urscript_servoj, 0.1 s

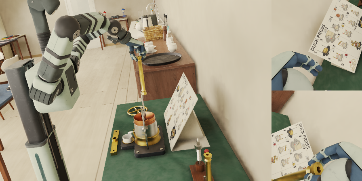R joints 146 15 70 101 54 -17 -24, 473 24 458, 5 0 -100, 87 49 4, 13, tips 12 27 104, 20 52 105, 5 54 105, -8 36 47. L joints 167 73 38 107 69 -20 -80, 448 371 382, 0 0 -100, -91 42 0, 39, tips 12 -14 104, 20 -65 106, 5 -65 105, -9 -34 56. Torso joints 728. Base. Camera 518 -1234 759, -6 94 -34, 99 1 -15
servoj([2.5527, 0.2646, 1.2279, 1.7579, 0.9467, -0.2990, -0.4242]) # right
rq_move(215) # right
set_thumb([0.012, 0.027, 0.104]) # right
set_index([0.020, 0.052, 0.105]) # right
set_middle([0.005, 0.054, 0.105]) # right
set_ring([-0.008, 0.036, 0.047]) # right
servoj([2.9114, 1.2800, 0.6648, 1.8619, 1.2065, -0.3553, -1.3897]) # left
rq_move(133) # left
set_thumb([0.012, -0.014, 0.104]) # left
set_index([0.020, -0.065, 0.106]) # left
set_middle([0.005, -0.065, 0.105]) # left
set_ring([-0.009, -0.034, 0.056]) # left
set_torso([0.728])
set_base([0.000, 0.000, 0.0000])

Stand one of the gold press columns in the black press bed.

servoj([2.5649, 0.1306, 1.2735, 1.6755, 0.9644, -0.3185, -0.3539]) # right
rq_move(255) # right
set_thumb([0.012, 0.038, 0.101]) # right
set_index([0.019, 0.047, 0.104]) # right
set_middle([0.005, 0.047, 0.102]) # right
set_ring([-0.008, 0.035, 0.047]) # right
servoj([2.9123, 1.2804, 0.6655, 1.8625, 1.2072, -0.3557, -1.3890]) # left
set_thumb([0.013, -0.014, 0.104]) # left
set_base([0.000, 0.000, 0.0002])
